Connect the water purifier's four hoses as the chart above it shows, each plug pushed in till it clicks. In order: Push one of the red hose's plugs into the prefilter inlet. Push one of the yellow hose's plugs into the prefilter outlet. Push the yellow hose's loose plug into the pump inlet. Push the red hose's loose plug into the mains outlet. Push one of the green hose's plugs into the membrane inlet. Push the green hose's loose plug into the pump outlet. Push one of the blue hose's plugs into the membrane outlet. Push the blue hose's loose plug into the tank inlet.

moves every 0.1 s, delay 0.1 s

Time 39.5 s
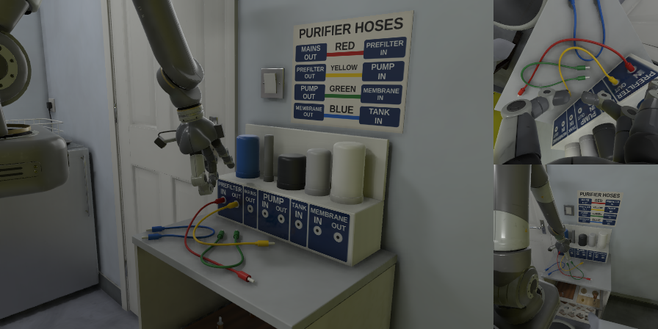C512 R480562474520598506535488593018t500478658i530625657m500519660r470625657e429411436

R508502490503534508500
R508503491504533507500
R509503492505533506500
R509503492505534505500
R510504493506533505500
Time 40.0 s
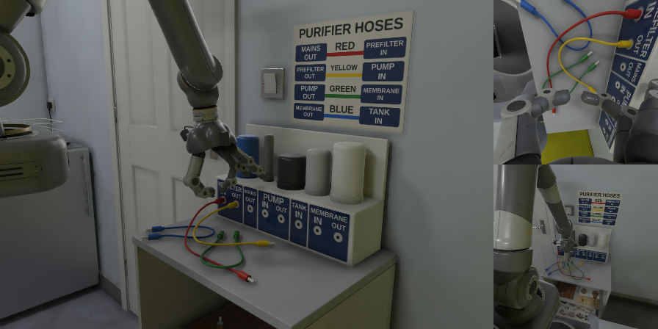C512 R485563469511599504582488556018t500478658i530625657m500519660r470625657e434412436

R510506494507533504500
R509506495508533502500
R509505495508533501500
R509506496508534501500
R510507497508534500500
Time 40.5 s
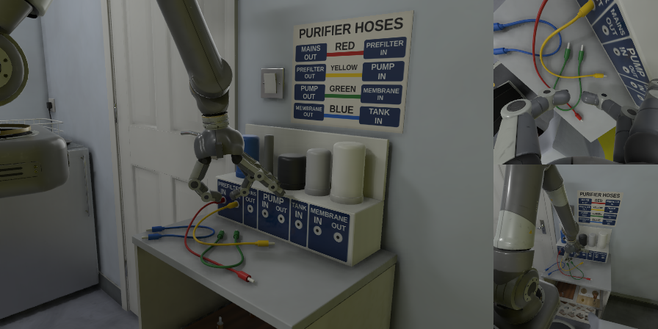C512 R490567466511599511599490492018t500478658i530625657m500519660r470625657e439414435

R510507499508533498500
R509508500507533497500
R508509500507533496500
R509510500507533495500
R510510500506534494500
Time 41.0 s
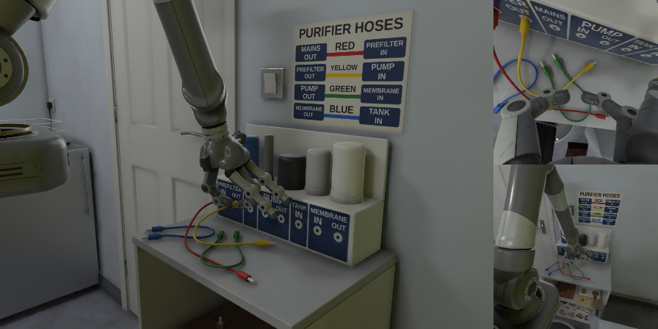C512 R495572465525596513572491432018t500478658i530625657m500519660r470625657e441417438

R510511501505534493500
R510511503503531493500
R510511504502528493500
R508508505502522494500
R506505504501514496500
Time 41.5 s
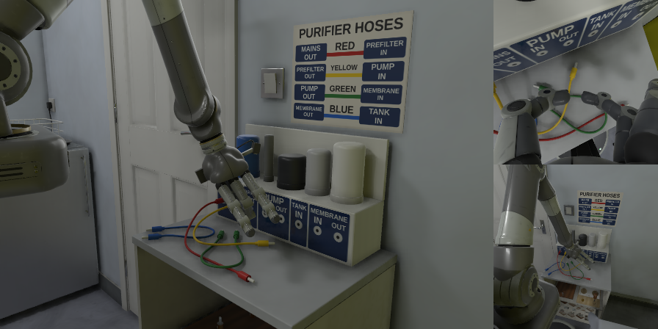C512 R500578466540592501523491403018t500478658i530625657m500519660r470625657e436425455

R504503503500508497500
R503503503499507498500
R503504502499508498500
R502504503500507498500
R504503503500506498500
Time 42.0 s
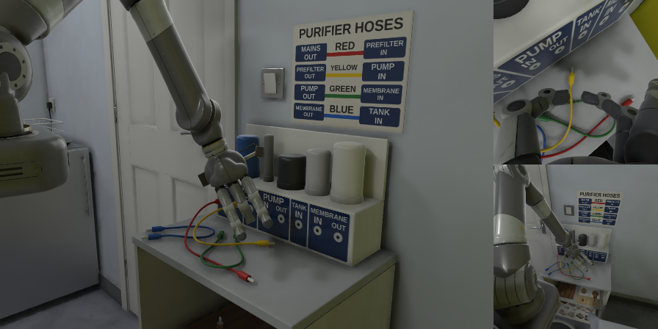C512 R502580468543590494505491401018t500478658i530625657m500519660r470625657e423434471

R507503504500506498500
R505503506500504498500e475526524
R503503503e489514512
Re496505504
R500500500e499501500
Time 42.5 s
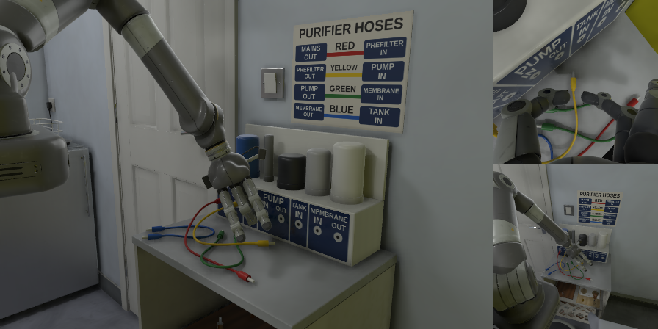C512 R504581469545589492500491400018t500478658i530625657m500519660r470625657e412444482

Re500500500
R500500500500501500500e500500500
Re501500500
hold
R500502500500499500500
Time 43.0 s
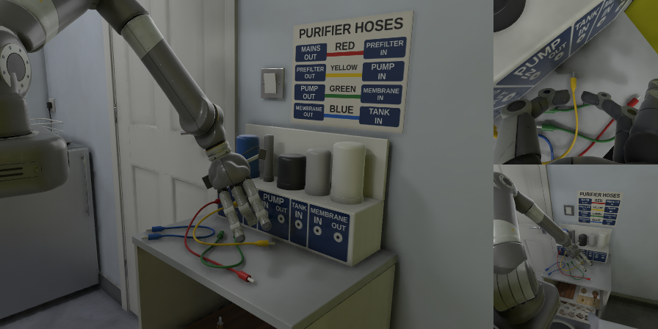C512 R504581469545589492499491400018t500478658i530625657m500519660r470625657e412444482

R500507499
R500510499500499500500e517497494
R500512499e514501497
R499515497500498500500e499517510
R500518497e484532522
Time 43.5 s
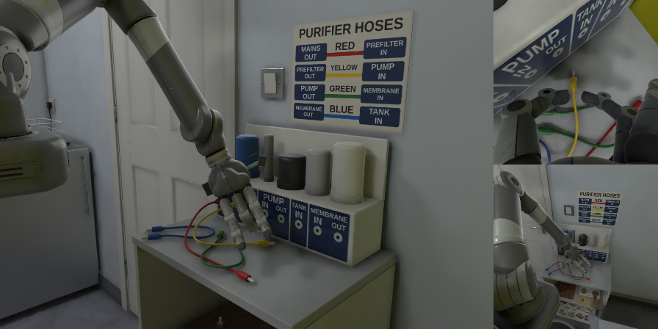C512 R504587468545589492502491400018t500478658i530625657m500519660r470625657e418446482

R501518500500498500500e482535523
R500518501e488530517
R501515500e493522511
R500510500e496515507
R500505500e497508504
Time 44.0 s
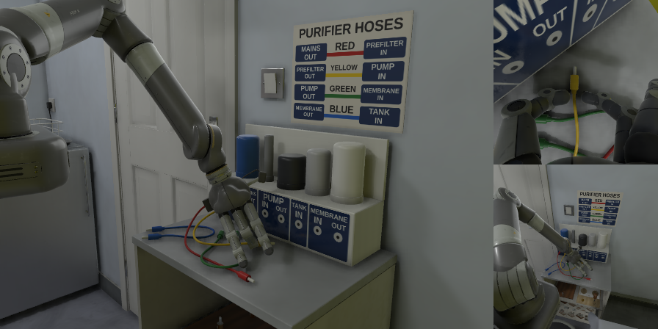C512 R505596468545589493503491400017t500479658i530625657m500519660r470625657e412460490

Re498505502
hold
Rt500499501
Rt500501501m500498500
Rt500504501m500495500
hold
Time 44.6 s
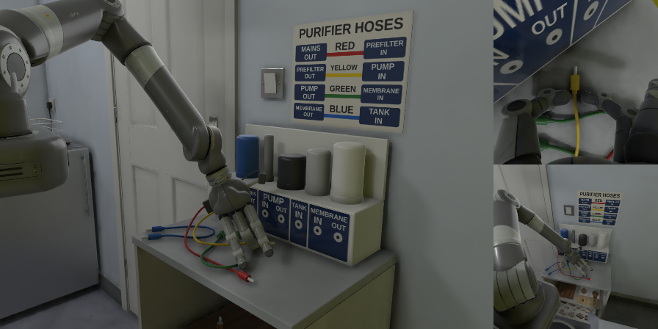C512 R505596468545589494503491400014t500480657i530625657m500518660r470625657e412461490

Rt500504501m500495500
Rt500503501m500495500
Rt500503501m500495500
Rt500503501m500495500
Rt500503500m500495500
